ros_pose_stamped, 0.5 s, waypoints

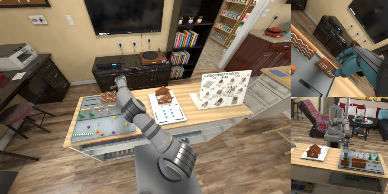R 662 233 943, 4 0 -100, 100 1 4, 29, tips 13 19 105, 20 60 106, 6 60 105. Base. Camera 16 146 1555, 64 -11 -76, -17 -98 0
pose: {position: {x: 0.6619, y: 0.2327, z: 0.9432}, orientation: {x: 0.704, y: 0.710, z: 0.011, w: 0.014}}
gripper: {position: 0.0286}
thumb: {thumb_x: 0.0127, thumb_y: 0.0188, thumb_z: 0.1046}
index: {index_x: 0.0202, index_y: 0.0598, index_z: 0.1058}
middle: {middle_x: 0.0056, middle_y: 0.0600, middle_z: 0.1052}
base: {forward: 0.0000, left: 0.0000, turn_left: 0.000}

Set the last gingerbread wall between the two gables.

pose: {position: {x: 0.6613, y: 0.2322, z: 0.9149}, orientation: {x: 0.707, y: 0.706, z: 0.017, w: 0.015}}
gripper: {position: 0.0074}
thumb: {thumb_x: 0.0129, thumb_y: 0.0292, thumb_z: 0.1047}
index: {index_x: 0.0203, index_y: 0.0464, index_z: 0.1053}
middle: {middle_x: 0.0056, middle_y: 0.0502, middle_z: 0.1053}
